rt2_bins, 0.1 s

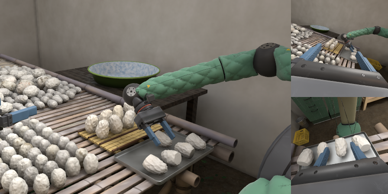R 731 36 89, -78 -21 -58, -26 97 0, 67. L 669 517 304, 58 -81 -7, -81 -58 1, 110. Camera -47 557 561, 83 -46 -32, -48 -88 4

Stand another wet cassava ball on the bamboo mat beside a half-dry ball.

0 127 128 127 128 128 128 100 128 128 128 128 128 128 0
